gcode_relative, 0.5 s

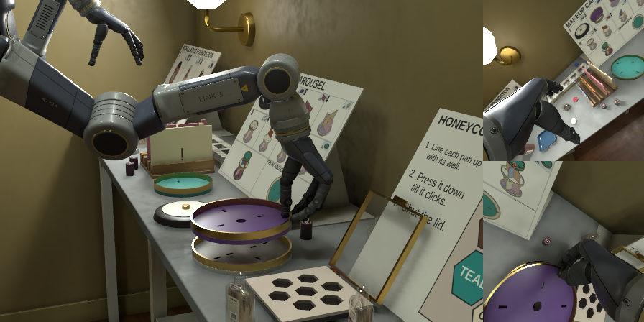R 624 -272 75, -37 1 -93, 93 -4 -37, 0, tips 15 40 124, 21 54 125, 4 53 125, -13 48 121, -27 50 109. L 357 400 272, 0 0 -100, -100 0 0, 96, tips 15 12 123, 21 -106 124, 4 -106 125, -13 -107 122, -28 -104 102. Base. Camera 317 -1242 431, 21 94 -25, 98 -22 0

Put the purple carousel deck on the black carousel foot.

T1 G91 G1 X-16.9 Y50.5 Z9.3 A0.0 B0.3 C-1.9 S0.0
